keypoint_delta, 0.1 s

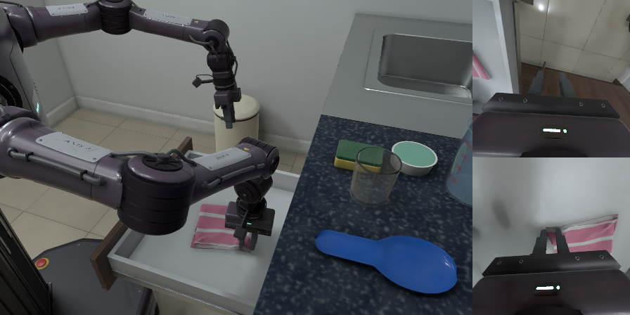R 20 737 564, -5 100 1, -98 -6 21, 18. L -26 646 982, 12 99 -12, 23 9 97, 31. Camera 1348, -1 63 78, 100 1 0

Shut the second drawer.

R501481500 L500500500
